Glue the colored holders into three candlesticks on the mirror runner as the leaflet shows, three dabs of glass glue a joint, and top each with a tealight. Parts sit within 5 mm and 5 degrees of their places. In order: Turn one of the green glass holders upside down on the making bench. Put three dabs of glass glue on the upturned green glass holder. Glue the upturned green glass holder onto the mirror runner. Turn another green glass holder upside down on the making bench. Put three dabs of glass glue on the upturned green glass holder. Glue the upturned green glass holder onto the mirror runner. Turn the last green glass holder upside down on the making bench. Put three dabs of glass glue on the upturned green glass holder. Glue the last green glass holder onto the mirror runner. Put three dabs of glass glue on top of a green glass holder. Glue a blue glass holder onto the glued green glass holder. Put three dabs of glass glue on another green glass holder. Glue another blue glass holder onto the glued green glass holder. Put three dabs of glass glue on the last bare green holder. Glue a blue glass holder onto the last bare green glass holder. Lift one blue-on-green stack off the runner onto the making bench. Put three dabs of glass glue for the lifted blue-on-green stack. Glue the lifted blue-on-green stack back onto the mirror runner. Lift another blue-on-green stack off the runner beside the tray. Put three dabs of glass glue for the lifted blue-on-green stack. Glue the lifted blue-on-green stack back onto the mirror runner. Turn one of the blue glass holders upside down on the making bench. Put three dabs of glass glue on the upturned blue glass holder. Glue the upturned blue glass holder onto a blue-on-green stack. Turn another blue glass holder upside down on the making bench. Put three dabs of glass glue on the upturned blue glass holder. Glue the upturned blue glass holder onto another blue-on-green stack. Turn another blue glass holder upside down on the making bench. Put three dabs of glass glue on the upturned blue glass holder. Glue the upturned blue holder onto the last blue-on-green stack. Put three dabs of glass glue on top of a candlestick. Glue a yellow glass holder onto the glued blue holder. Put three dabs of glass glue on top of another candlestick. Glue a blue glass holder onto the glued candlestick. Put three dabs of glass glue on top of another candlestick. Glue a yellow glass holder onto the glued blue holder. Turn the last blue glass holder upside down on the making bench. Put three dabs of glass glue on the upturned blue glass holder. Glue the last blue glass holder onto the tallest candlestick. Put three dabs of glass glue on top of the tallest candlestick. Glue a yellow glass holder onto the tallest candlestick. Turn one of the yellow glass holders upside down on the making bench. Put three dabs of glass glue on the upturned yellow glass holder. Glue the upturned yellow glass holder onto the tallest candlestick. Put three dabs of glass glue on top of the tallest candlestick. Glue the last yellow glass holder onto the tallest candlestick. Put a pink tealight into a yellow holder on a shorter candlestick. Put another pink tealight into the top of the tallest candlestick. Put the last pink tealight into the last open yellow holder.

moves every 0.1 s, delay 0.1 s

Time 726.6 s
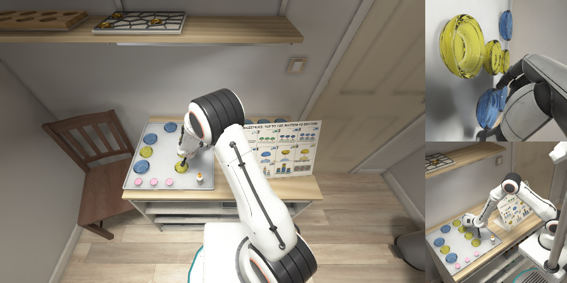C549 R485695426556568548435500576065t522507676i521626678m509562605r486557594l470555585e503560326 E500550

hold
R501499499
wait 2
Rt500504500i500497500
Rt500506500i500494500
Rt500506500
Rt500505500i500495500
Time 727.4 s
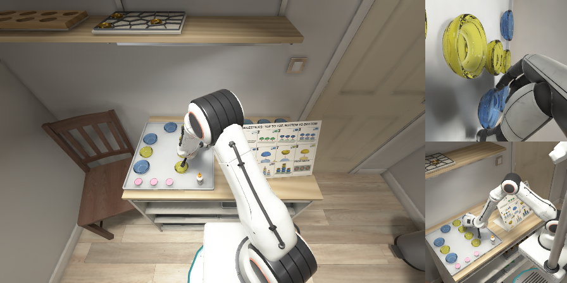C549 R485696426555568548434500576060t522510676i522623678m509562605r486557594l470555585e503561326 E500550

Rt500499500i500495500
Ri500495500
Rt500503500i500498500
Rt500510500i500494500m500500497r500500498l500501498
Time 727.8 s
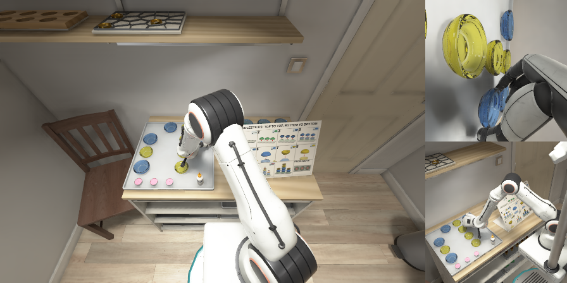C549 R485696426555568548434500575057t522511676i522617678m509562605r486557594l470555585e503561326 E500550

Rt500515500i500490500m500499495r500500496l501500496
Ri501488500r500500496l501500496
Rt500513499i501486499m500500495r500500496l501501496
Rm500500495r500500496l501501496
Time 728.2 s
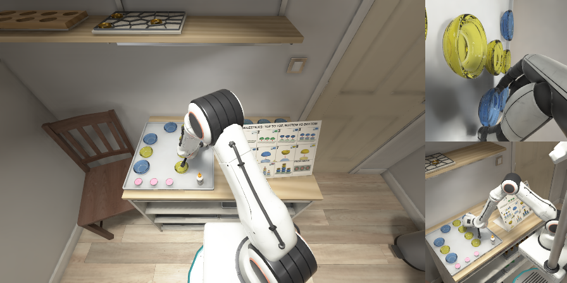C549 R485696426555568548434500576053t521514677i521617678m509561601r486557590l471555581e503561326 E500550

Rr500501496
Rm500500496r500501496l500501497
Rm500500496r500501496l500500497
Rm500500496r500501496l500501497
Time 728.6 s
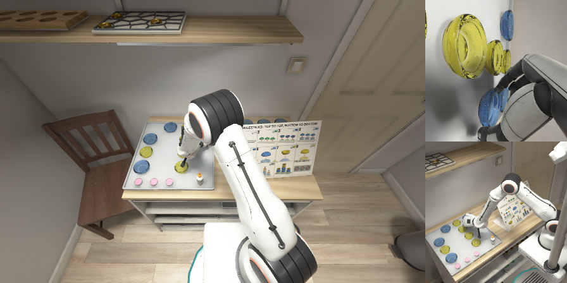C549 R485696426555568548434500576053t521514676i521617678m509561595r486558585l471557577e503561326 E500550

R501496499m500501497r500501496l500501497
R501493499
R501487499m500502498r499502498l500501499
R501483499500501500500
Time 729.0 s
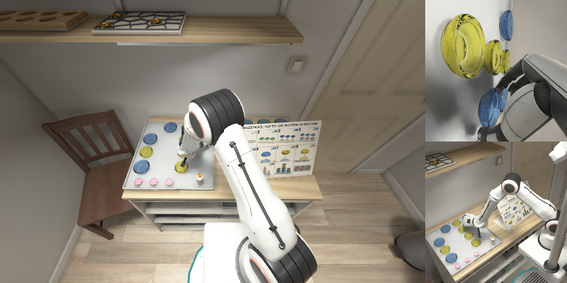C549 R485695426555568548434500575054t522514676i521616678m509562591r486559581l470558573e503560326 E500550

R501480499
R501480500500502501500
R503482501502504502500
R505484502504507504500
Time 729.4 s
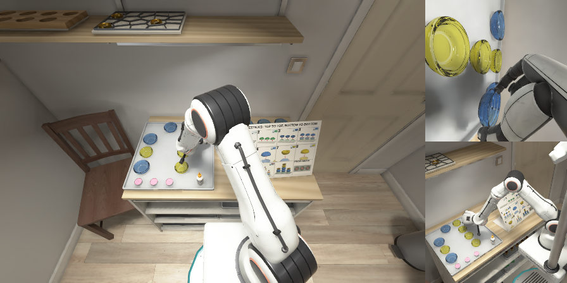C549 R485687426556568547436500577054t522514676i521616678m509563590r486560580l469559573e505555322 E500550

R508487502505511505500
R509489503506513506500
R510491503507514507500
R511491503507515507500
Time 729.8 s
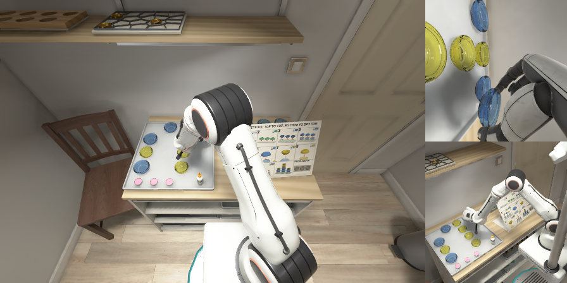C549 R488682427557570544448490585054t522514676i521616678m509563590r486560580l469559573e505554321 E500550

R511491503507515507500
R510491502507515507500
R510492501507515507500
R510493501507515507500
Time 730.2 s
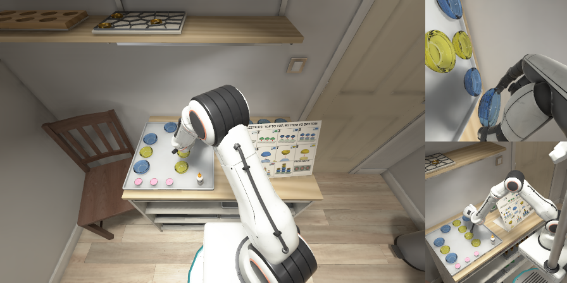C549 R492679428558572538470476592054t522514676i521616678m509563590r486560580l469559573e504555321 E500550

R510494501507514507500
R511494501508514508500
R510495501508514508500
R510495501508514508500
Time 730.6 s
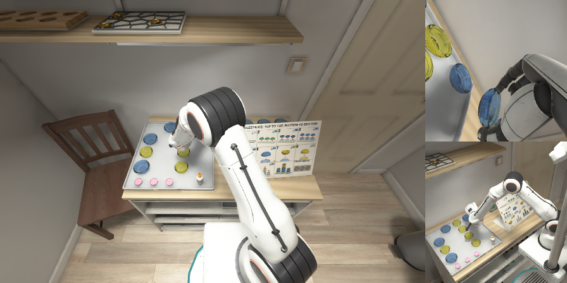C549 R496677429556576533494463593054t522514676i521616678m509563590r486560580l469559573e503557322 E500550

R509496501507513508500
R508496501507513508500
R508497501508514508500
R508496501508514509500
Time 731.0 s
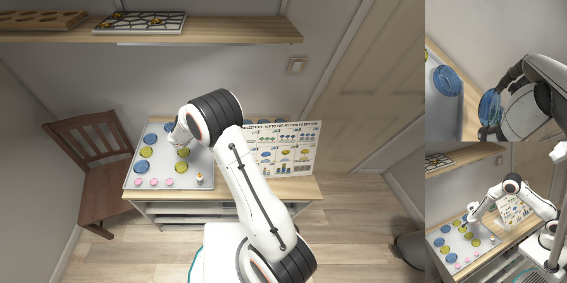C549 R500676429552579531519454587054t522514676i521616678m509563590r486560580l469559573e502559324 E500550

R508497501508513509500
R508496501509513509500
R507497500508513508500
R507497501508513508500
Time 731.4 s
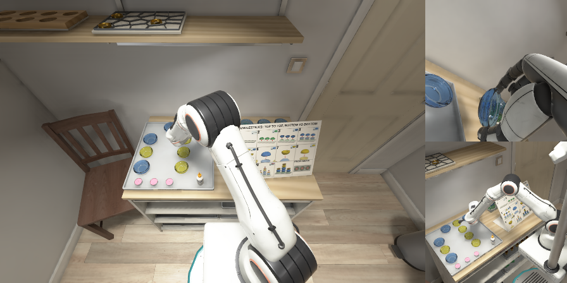C549 R503675430547583531542448574055t521514676i521616678m509563590r486560580l469559573e501561325 E500550

R507498502509513508500
R507498502509513508500
R508498502509512508500
R508499501509513508500
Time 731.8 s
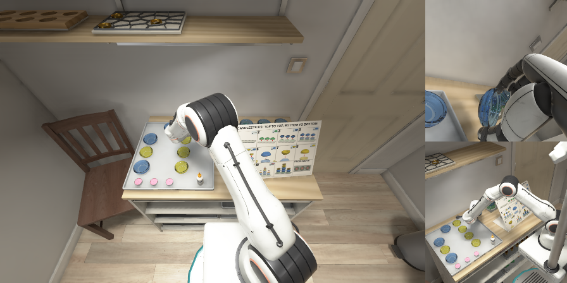C549 R505675431542584533563446557055t521514676i521616678m509563590r486560580l469559573e500564328 E500550

R508499501509513508500
R507499502509512508500
R508500501509513507500
R508499501509513507500
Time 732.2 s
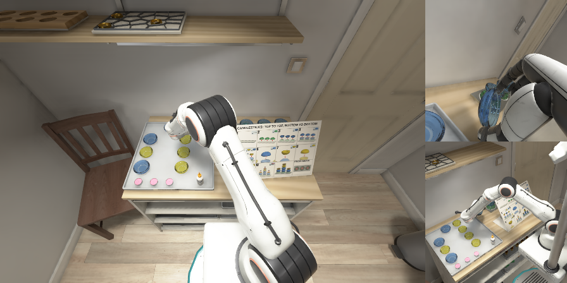C549 R508675432538585537578449536054t521514676i521616678m509563590r486560580l469559573e500567330 E500550

R508500501510513507500
R507500502510513507500
R507500501510513507500
R507501501510512507500
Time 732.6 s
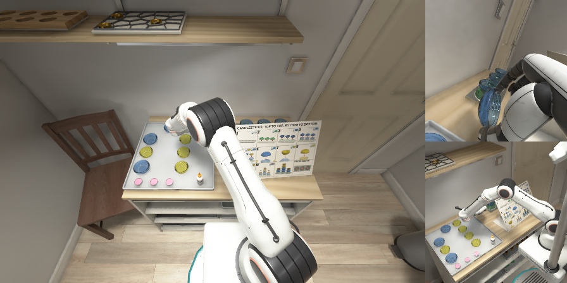C549 R511676434537583542588455511054t521514676i521616678m509563590r486560580l469559573e500571333 E500550

R508501501510513506500
R508501501509513506500
R509501500510513506500
R509501501510513506500
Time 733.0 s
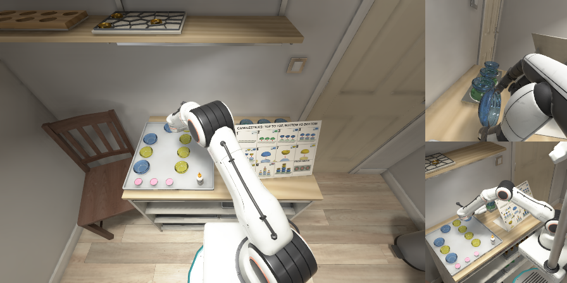C549 R513677435538580547592464487054t521514676i521616678m509563590r486560580l469559573e500575335 E500550

R509502501510513505500
R509502500510514505500
R510503500510514505500
R510503500510514504500
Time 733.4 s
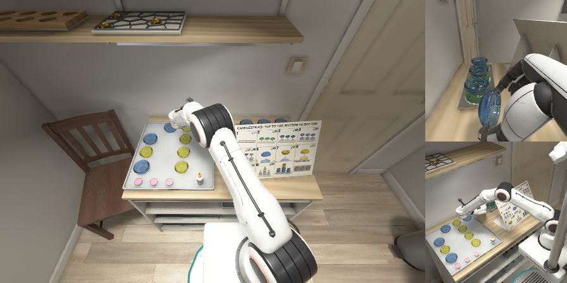C549 R517678436542575551590475463054t521514676i521616678m509563590r486560580l469559573e501580338 E500550

R510504499510514503500
R511504499510514503500
R513505499510514503500
R513506498510514502500
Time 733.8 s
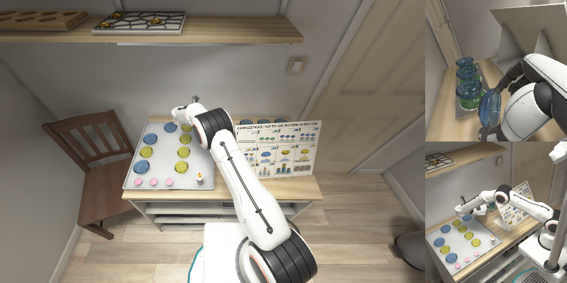C549 R522679436549570552580487441054t521514676i521616678m509563590r486560580l469559573e502586342 E500550

R511507497509513501500
R509509497508511500500t502514499m500501499r500501499l500501500
R507512497507507498500
R505514498506504497500
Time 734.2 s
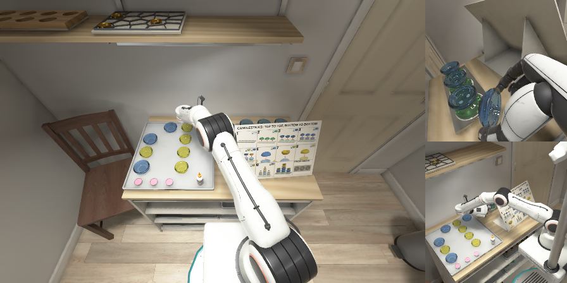C549 R527683435558563551567498426055t521514676i521616678m509564589r486560580l469559572e503594345 E500550

R502513498504501496500
R500512498503500496500
R500509498503500497500
R501503499
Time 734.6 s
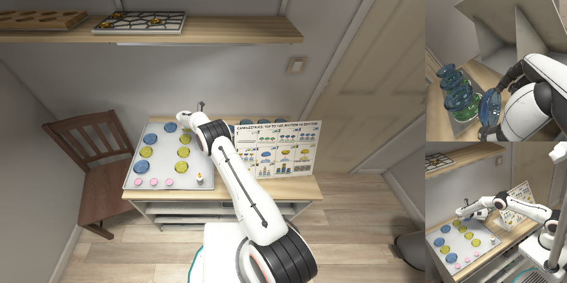C549 R528689435564556552564499423055t521514676i521616678m509564589r486561579l469560572e502602346 E500550

R501501499
hold
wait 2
R501499499
R502501501
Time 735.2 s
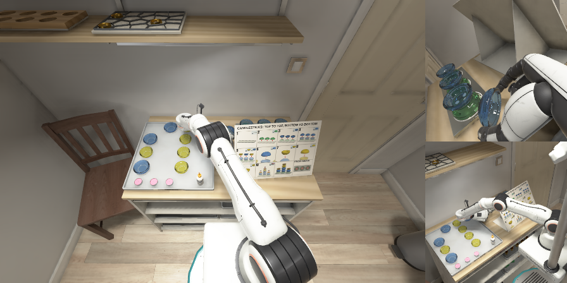C549 R528690435564555553564500423055t521514676i521616678m509564589r486561579l469560572e502603346 E500550

R502502501
R501503500
R499502499
R498501497
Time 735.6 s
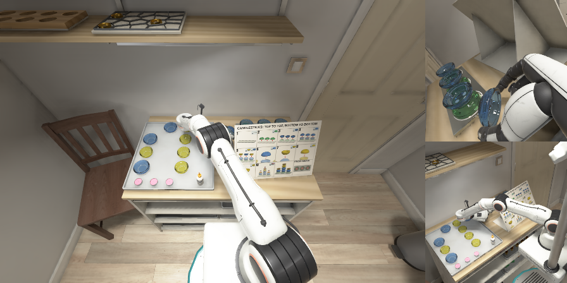C549 R528691436565555553564500423055t521514676i521616678m509564589r486561579l469560572e502605347 E500550

R497500496
R496499495
R496500495
R496500495
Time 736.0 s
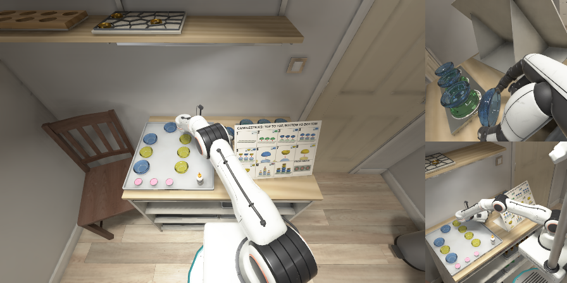C549 R527692435564555553564500423055t522514676i521616678m509564589r486561579l469560572e501605346 E500550

R497500496499500501500
R497500496498500502500
R497500496498500503500t499513499i501488499
R497500495498500504500
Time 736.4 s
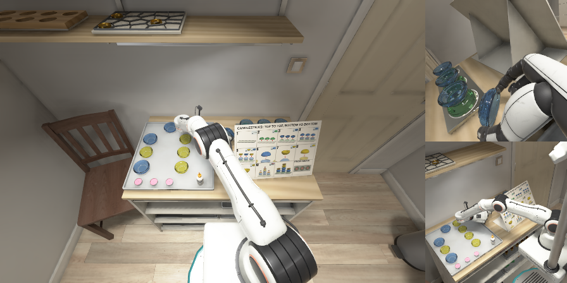C549 R525693433564556553564499423055t523514676i521616678m509564589r486561579l469560572e500604346 E500550

R497500496496500505500
R498500496495500506500
R498500496494500507500
R498500497495500507500
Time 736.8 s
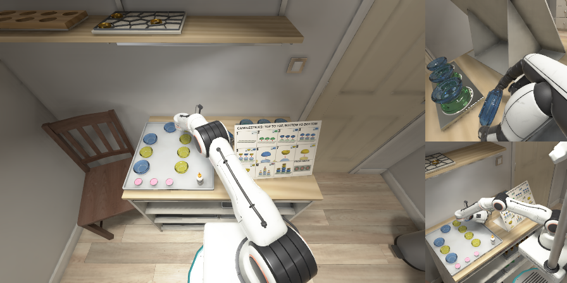C549 R523693432560563550564500423053t521516676i522616678m509564589r486561579l469560572e500601346 E500550

R498500497495500507500
R498500497495500506500
R498501497495500506500
R498501497495500506500
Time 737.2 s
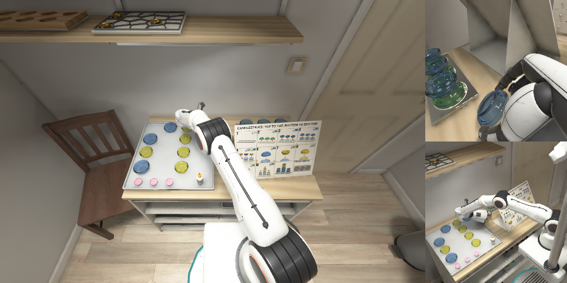C549 R521695430553572544564500423052t521516676i522615678m509564589r486561579l469560572e502598346 E500550

R499501497496500506500
R499502497496500506500
R499502497495500506500
R500502498496500505500t502514500i501485499
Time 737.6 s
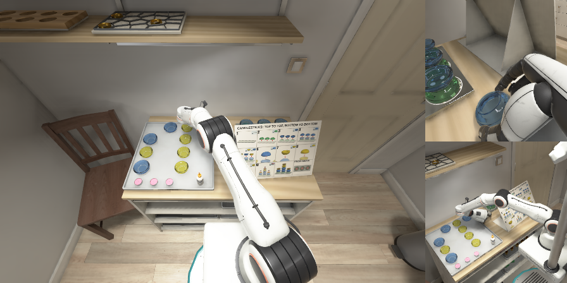C549 R520696429547579539564500423052t521516676i522615678m509564589r486561579l469560572e503596346 E500550

R500502498497500504500
R500501498498500503500
hold
hold
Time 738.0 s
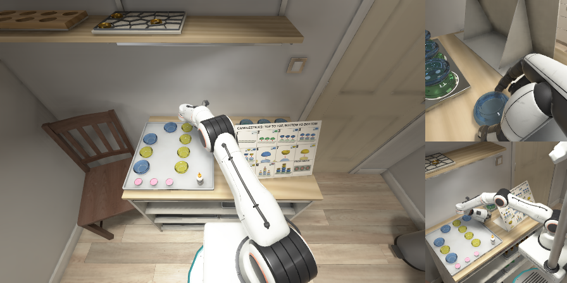C549 R519698428542584535564500423051t522516677i522614678m509564589r486561579l469560572e504596346 E500550

hold
R501500499
R501501499
R501502499
R501502499
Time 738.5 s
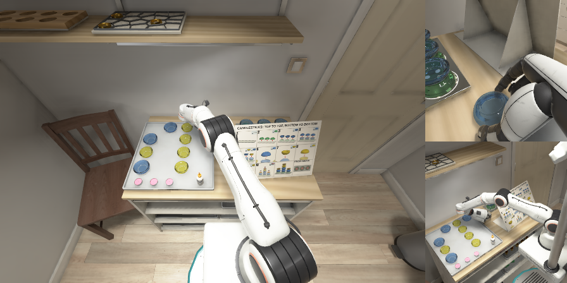C549 R519698428542584535564500423051t522516677i522614678m509564589r486561579l469560572e505596346 E500550

hold
hold
hold
Rt500507500i500493500
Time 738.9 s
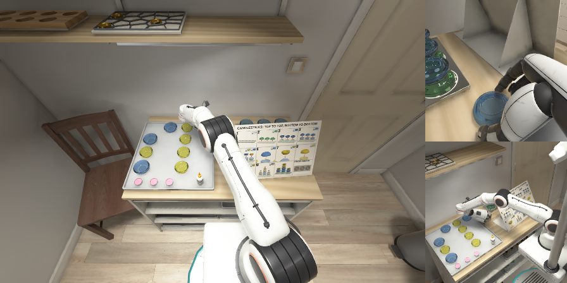C549 R519699428542584535564500423051t522516677i522614678m509564589r486561579l469560572e504597346 E500550

Rt500499500i500499500
Ri500501500
Rt500499500i500502500
Rt500498500i500502500
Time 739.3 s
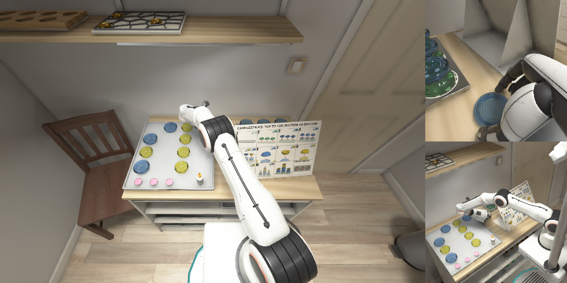C549 R519699428542584535564500423054t522515677i521615678m509564589r486561579l469560572e505597346 E500550

Rt500497500i500503500
Rt500492500i500508500m500498506r500500504l501497503
Ri500509500m500497510r500498505l500498504
Rm500497511r500497510l501497508
Rm500500509l501499505
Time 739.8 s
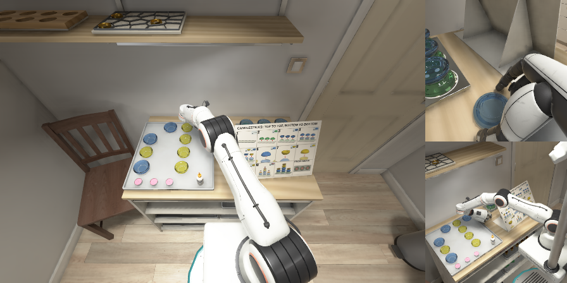C549 R519699428542584535564500423064t522508677i521624678m509562595r486560583l469558575e505597346 E500550

Rm500501506r500500505
Rm500501504r500500503l500500502
Rr500500503l500500502
Rl500500502
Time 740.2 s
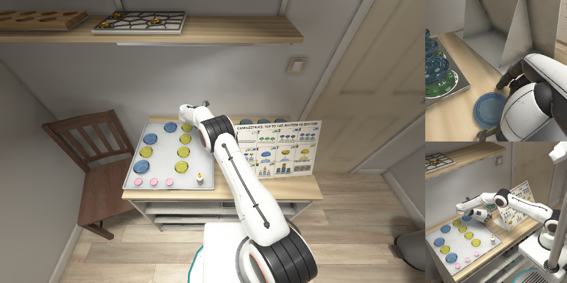C549 R519699428542584535564500423066t522506677i521626678m509562605r486558591l469556581e505597346 E500550

Rr500500502l501500502
hold
Rl501499502
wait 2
R501496499
R501493499499499500500
R501488499499499501500
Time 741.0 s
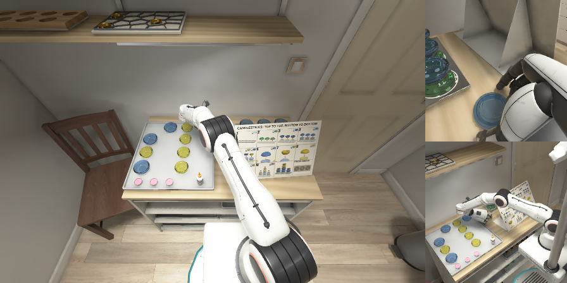C549 R519698428542584535564500423066t522506677i521626678m509562605r486558594l470555585e505596346 E500550

R501484499499499502500
R501479499498498502500
R501479498497497502500
R499481498496495502500
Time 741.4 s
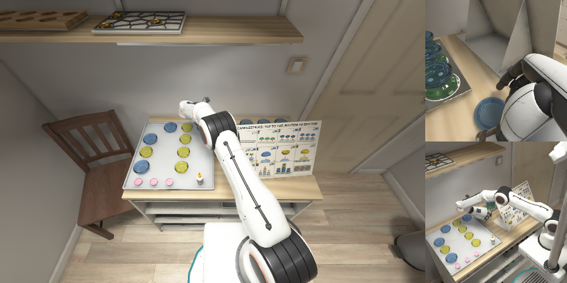C549 R519692428539585534566500425066t522506677i521626678m509562605r486558594l470555585e505591345 E500550

R497484498494493502500
R494489497492491501500
R492492497491489501500
R491495497490487501500
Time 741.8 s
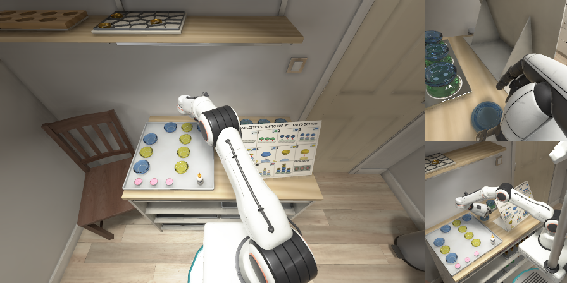C549 R517686427533589530574495433066t522506677i521626678m509562605r486558594l470555585e506585343 E500550

R491496497490486501500
R490496496490487501500
R490495495490487501500
R490495495490487501500
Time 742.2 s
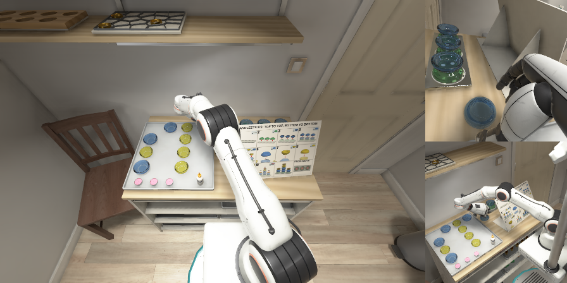C549 R512684426526594522586488450066t522506677i521626678m509562605r486558594l470555585e504582341 E500550

R490495494490487501500
R489495494489486501500
R490495493489487501500
R490495493490487501500
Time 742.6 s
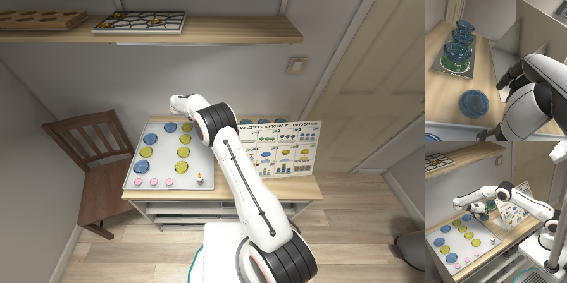C549 R507683423521597511594483472066t522506677i521626678m509562605r486558594l470555585e503579339 E500550

R490496493490487501500
R490496492489487501500
R491496492489487501500
R490496491490487501500
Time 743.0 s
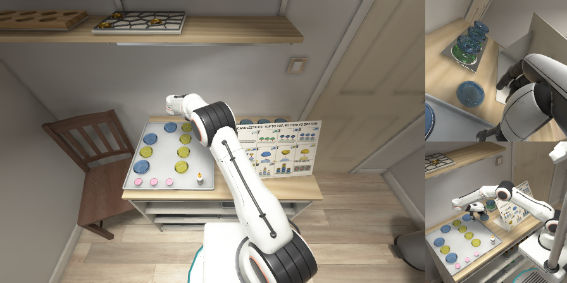C549 R502681419519598498598481495066t522506677i521626678m509562605r486558594l470555585e501577337 E500550

R489496490490487500500
R490496490489487500500
R490495490489487500500
R490495489489486501500
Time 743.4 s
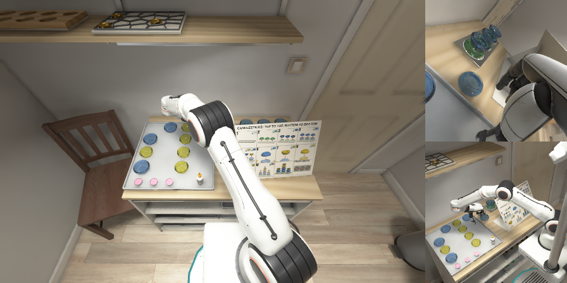C549 R497680415520597486597482517066t522506677i521626678m509562605r486558594l470555585e500574335 E500550

R489495488489486501500
R490496488489487500500
R490496488490487500500
R490496487490487500500
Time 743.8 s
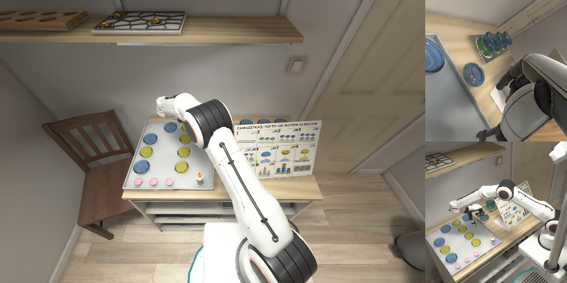C549 R492678410524594474591488540066t522506677i521626678m509562605r486558594l470555585e498572332 E500550

R490496487489487500500
R490496487489487500500
R491496487489487500500
R491497486489487500500
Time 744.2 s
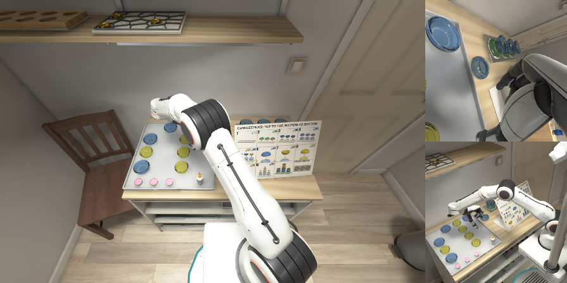C549 R488676404531588465581496559066t522506677i521626678m509562605r486558594l470555585e497569329 E500550

R491497486489487500500
R491495487490487500500
R492495487489487500500
R492495485489487499500
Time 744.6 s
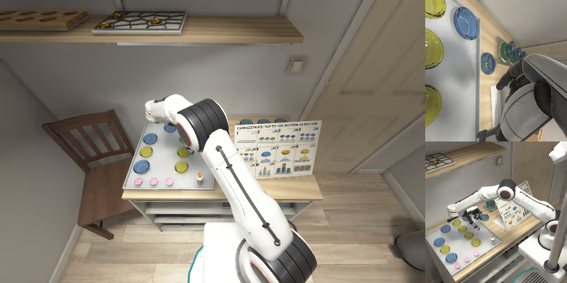C549 R484675398539582458567506574066t522506677i521626678m509562605r486558594l470555585e495567326 E500550

R492496485489486499500
R492495485490486500500
R492495485489487500500
R492495485489487499500
